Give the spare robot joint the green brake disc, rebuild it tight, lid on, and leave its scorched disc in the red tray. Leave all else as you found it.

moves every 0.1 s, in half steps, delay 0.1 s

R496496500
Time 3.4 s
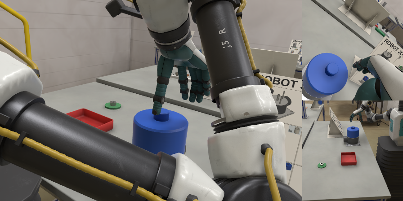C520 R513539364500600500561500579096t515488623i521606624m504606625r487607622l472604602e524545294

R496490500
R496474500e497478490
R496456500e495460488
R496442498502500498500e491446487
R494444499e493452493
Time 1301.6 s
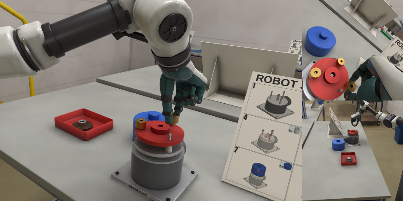C520 R515549369500600500556501583010t515529624i515563625m507545562r490543556l478542551e426519340

R492506499
R492506499
R494504499
R494504499
R494504501
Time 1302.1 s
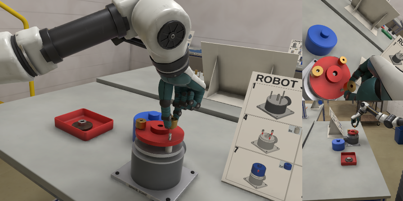C520 R514552369500600500556501583010t515529624i515563625m507545562r490543556l478542551e426520339

R494504501
R494502501
R494500501
hold
R496496498
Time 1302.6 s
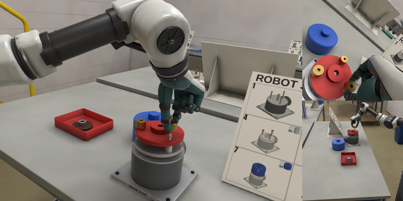C520 R514553369500600500556501583010t515529624i515563625m507545562r490543556l478542551e425521339

hold
R494496499
hold
hold
hold
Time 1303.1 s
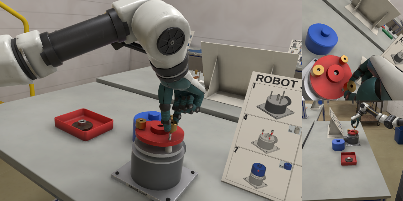C520 R514554369500600500556501583010t515529624i515563625m507545562r490543556l478542551e425521339

R492496499
R490498497
R492498497
R494498499
hold
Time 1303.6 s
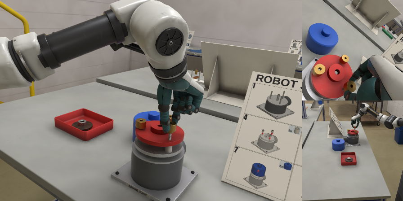C520 R514554369500600500556500583010t515529624i515563625m507545562r490543556l478542551e425522338

R494500501
hold
R494500499
hold
R494498499
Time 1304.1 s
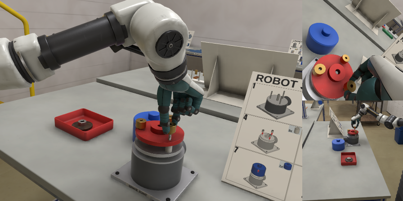C520 R514555369500600500556500583009t515530624i515563625m507545562r490543556l478542551e425522338

R494500499
R494500499
R494500499
hold
R494500499
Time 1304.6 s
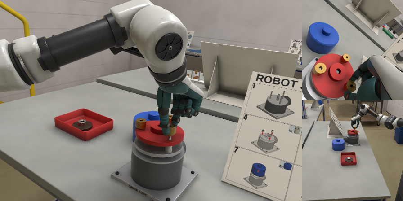C520 R514556369500600500556501583009t515530624i515563625m507545562r490543556l478542551e425523337

R494500499
R494500499
R494500499
hold
R494498499
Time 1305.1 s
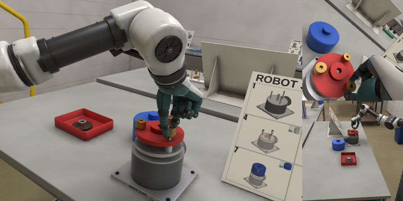C520 R514557369500600500556500583009t515530624i515563625m507545562r490543556l478542551e425523337

R494498501
R494500501
R496500498
R496500498
R494494501
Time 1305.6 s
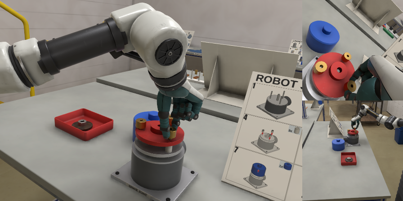C520 R514558369500600500556500583009t515530624i515563625m507545562r490543556l478542551e425523337

R494494499
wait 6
R494496499500502500500
R494498499500518500500
R494498499500536500500
R494498499500546500500
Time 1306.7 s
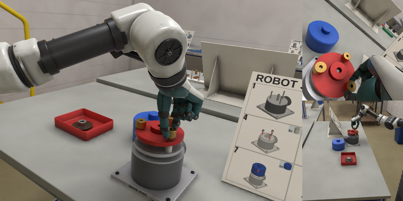C520 R514557369499600500560501580009t515530624i515563625m507545562r490543556l478542551e424524336

R494498499500550500500
R494498499500550500500
R496498498500550500500
R496498498500550500500
R496498498498552500500
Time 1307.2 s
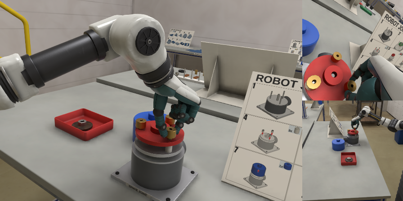C520 R514558369500600500587500550009t514530624i515563625m507545562r490543556l478542551e421531330

R494498499498550500500
R496498500500550500500
R496498498500550500500
R496498498500550500500
R496498498498550500500
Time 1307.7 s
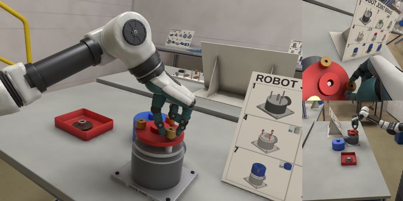C520 R515558368500600500600500508009t515530624i515564625m507545562r490543556l478542551e419536336

R496498498498550500500
R496498500498550500500
R496498498500548500500
R494498499500532500500
hold
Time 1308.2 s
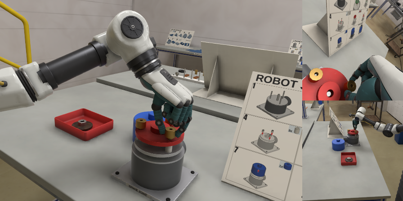C520 R515558368500600500594500466009t515530624i515563625m507545562r490543556l478542551e419537349

hold
R496494498500500500500
hold
hold
hold
